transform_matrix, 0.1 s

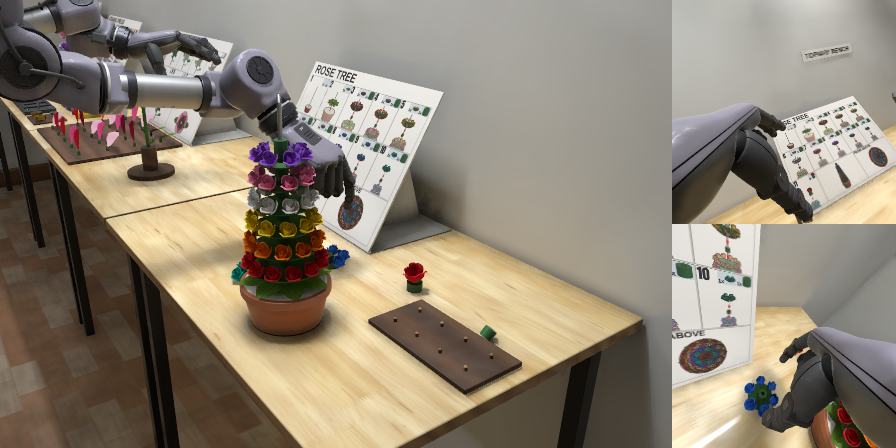R 504 -298 110, 6 6 -100, 57 -82 -2, 47, tips 15 4 124, 24 88 126, 5 44 74, -11 40 66, -27 38 59. L 462 115 256, 45 -49 -75, -82 11 -56, 96, tips 15 12 123, 26 -105 124, 5 -106 125, -16 -106 122, -40 -102 103. Base. Camera 6 -1092 468, 51 77 -39, 83 -55 0
right matrix: 0.818 0.572 0.064 0.504 0.568 -0.820 0.063 -0.298 0.088 -0.015 -0.996 0.110; gripper: 0.047; thumb: 0.015 0.004 0.124; index: 0.024 0.088 0.126; middle: 0.005 0.044 0.074; ring: -0.011 0.040 0.066; little: -0.027 0.038 0.059
left matrix: -0.357 -0.819 0.449 0.462 -0.865 0.109 -0.490 0.115 0.353 -0.563 -0.747 0.256; gripper: 0.096; thumb: 0.015 0.012 0.123; index: 0.026 -0.105 0.124; middle: 0.005 -0.106 0.125; ring: -0.016 -0.106 0.122; little: -0.040 -0.102 0.103
base: 0.000 0.000 0.000

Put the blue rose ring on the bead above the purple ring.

right matrix: 0.845 0.531 0.064 0.505 0.529 -0.847 0.045 -0.311 0.078 -0.004 -0.997 0.079; thumb: 0.015 0.005 0.124; middle: 0.005 0.043 0.074; ring: -0.012 0.040 0.065; little: -0.027 0.038 0.058
left matrix: -0.358 -0.819 0.448 0.462 -0.864 0.109 -0.491 0.115 0.353 -0.563 -0.747 0.257
